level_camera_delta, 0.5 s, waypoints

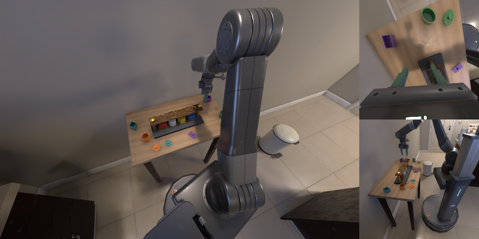R 161 538 607, 0 100 0, 7 0 -100, 59. Base. Head 54 52. Camera 1519, 0 79 61, 100 0 0

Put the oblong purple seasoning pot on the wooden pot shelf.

R538539570500394500509 B500500500
